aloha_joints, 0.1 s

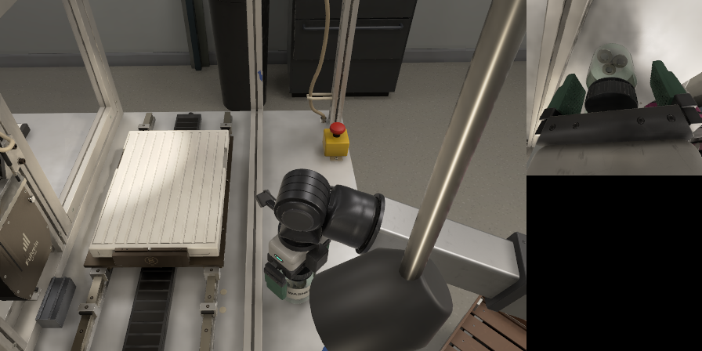R joints -31 104 165 182 0 -104 31, 677 442 13, 0 0 -100, 0 -100 0, 94. Camera 431 759 654, 50 -49 -71, -71 -71 -1
[-0.540, 1.821, 0.165, 0.182, -0.004, -1.821, 0.539, 1.00]

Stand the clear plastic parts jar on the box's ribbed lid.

[-0.541, 1.815, 0.164, 0.181, -0.005, -1.816, 0.539, 0.57]
